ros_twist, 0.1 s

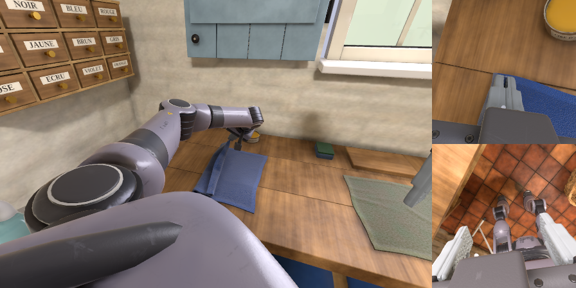R 397 69 313, 0 0 -100, 0 -100 0, 94. L 495 707 80, 6 69 -72, 67 -56 -49, 3. Camera 99 80 489, 39 76 -52, 89 -45 0

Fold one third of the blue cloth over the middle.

right_twist: {linear: {x: 0.000, y: 0.000, z: 0.000}, angular: {x: 0.00, y: 0.00, z: 0.00}}
right_gripper: {position: 0.094}
left_twist: {linear: {x: 0.069, y: -0.044, z: -0.081}, angular: {x: 0.40, y: 0.40, z: -0.41}}
left_gripper: {position: 0.000}
